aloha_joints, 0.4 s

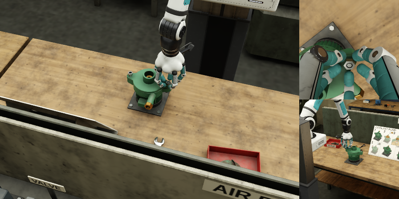R joints 16 36 121 0 23 -16, 479 -119 134, 0 0 -100, 100 0 0, 28, tips 0 -22 146, 21 -7 147, 13 18 147, -13 18 147, -21 -7 146. Torso joints 830. Base. Camera 1366 54 1090, -62 -17 -76, -27 96 1
[0.278, 0.620, 2.112, 0.000, 0.409, -0.274, 0.18, 0.000, -0.022, 0.146, 0.021, -0.007, 0.147, 0.013, 0.018, 0.147, -0.013, 0.018, 0.147, -0.021, -0.007, 0.146, 0.830, 0.000, 0.000, 0.000]

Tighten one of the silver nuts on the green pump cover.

[0.278, 0.619, 2.111, -0.001, 0.410, -1.133, 0.18, 0.000, -0.022, 0.146, 0.022, -0.007, 0.146, 0.013, 0.018, 0.147, -0.014, 0.018, 0.147, -0.020, -0.007, 0.147, 0.830, 0.000, 0.000, 0.000]
